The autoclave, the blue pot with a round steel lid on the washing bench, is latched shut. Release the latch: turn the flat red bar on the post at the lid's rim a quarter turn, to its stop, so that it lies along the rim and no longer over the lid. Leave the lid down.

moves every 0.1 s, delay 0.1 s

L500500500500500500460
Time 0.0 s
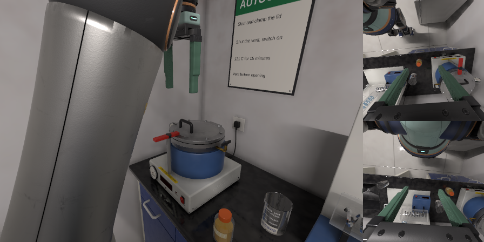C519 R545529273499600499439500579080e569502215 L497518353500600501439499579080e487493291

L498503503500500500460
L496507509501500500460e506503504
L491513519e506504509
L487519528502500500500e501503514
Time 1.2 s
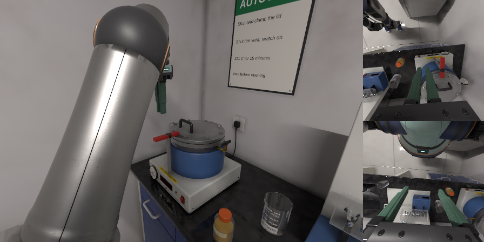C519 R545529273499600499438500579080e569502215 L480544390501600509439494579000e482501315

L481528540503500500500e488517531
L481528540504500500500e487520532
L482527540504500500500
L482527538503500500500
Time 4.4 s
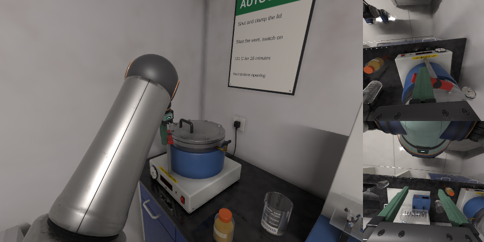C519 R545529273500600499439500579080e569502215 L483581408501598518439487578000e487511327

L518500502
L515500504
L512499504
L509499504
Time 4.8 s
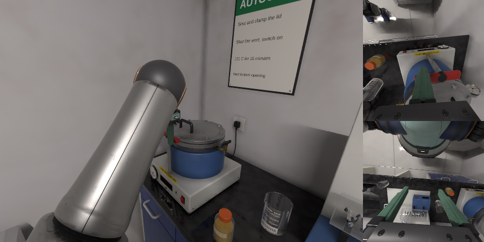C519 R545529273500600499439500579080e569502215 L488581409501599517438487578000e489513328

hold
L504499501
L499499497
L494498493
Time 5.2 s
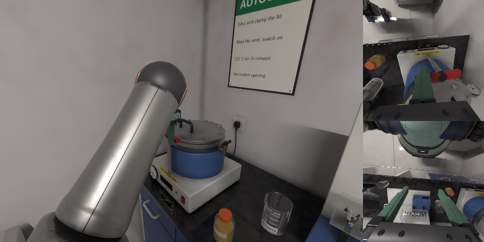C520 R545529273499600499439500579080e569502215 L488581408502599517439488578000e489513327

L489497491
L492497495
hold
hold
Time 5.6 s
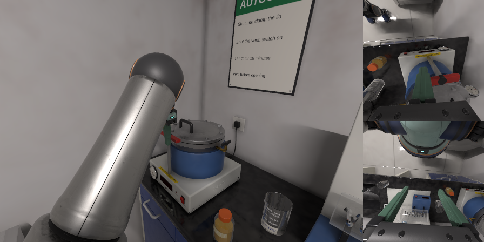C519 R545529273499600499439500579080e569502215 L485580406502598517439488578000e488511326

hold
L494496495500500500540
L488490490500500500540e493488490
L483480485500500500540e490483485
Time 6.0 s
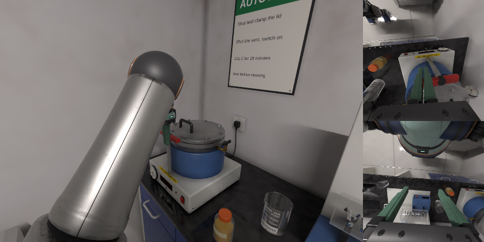C519 R545529273499600499438500579080e569502215 L482578404502598517439488578011e487508323

L481473483500500500540e489483482
L481467482500500500540e490483481
L482465483500500500540e490485482
L485467485500500500540e491489486
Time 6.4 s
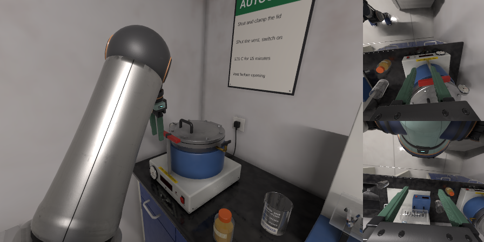C519 R545529273499600499439500579080e569502215 L474565397503598518439487578047e482501316

L487470488499500500533e493492488
L491476491e496495493
L494484494e500497496
L497493497e502500498
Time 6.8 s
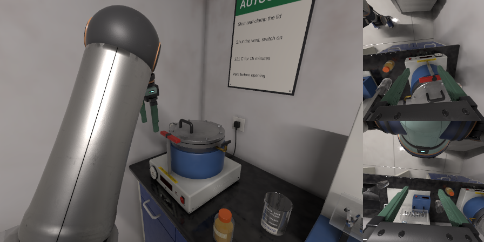C519 R545529273499600499438500579080e569502215 L470555392503598517439488578080e481499312

Le501500499
hold
hold
hold
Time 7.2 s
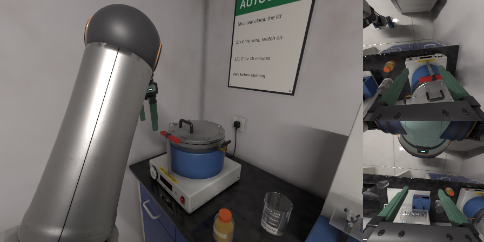C519 R545529273499600499439500579080e569502215 L470554392502598517439488578080e481499312

hold
hold
hold
hold
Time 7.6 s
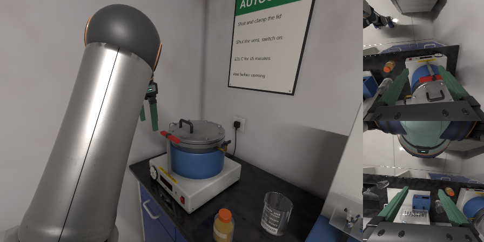C519 R545529273499600499439500579080e569502215 L470554392502599517439488578080e481499312

hold
hold
hold
hold
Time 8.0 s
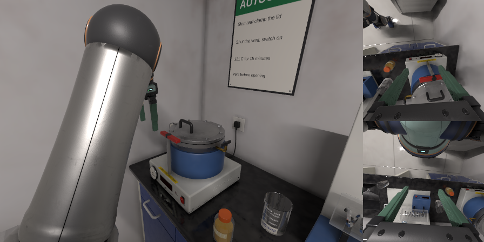C519 R545529273499600499439500579080e569502215 L470554392502599517439488578080e481499312

done
